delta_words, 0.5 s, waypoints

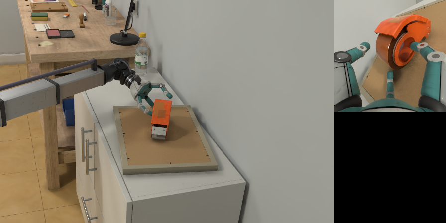R 37 832 1567, 73 35 -59, -52 84 -14, 99, tips 0 -58 147, 50 29 147, -50 29 147. Camera 924, 4 48 88, 100 -8 0

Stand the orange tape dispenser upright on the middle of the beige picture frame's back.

R left 46 up 2 away 3 tipaway 0 open 1t500500500i500500500m500500500
